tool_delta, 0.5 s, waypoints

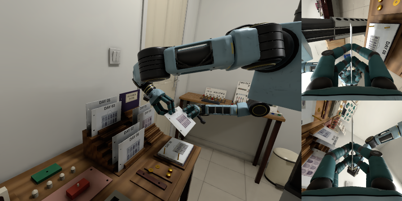R 206 269 712, -63 -11 -77, 48 -83 -27, 0, tips 19 -6 132, 19 9 132, -19 10 131, -19 -8 131. L 114 240 640, 70 57 -42, -49 82 30, 0, tips 19 5 130, 19 -6 130, -19 -6 130, -19 5 131. Base. Camera 454, 2 28 96, 100 -8 0

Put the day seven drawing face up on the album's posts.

R501499500500500501500t500529479i500459468m500461469r500540468 L500499479497500500502t500505500i500495500m500496500r500505500 B500500500
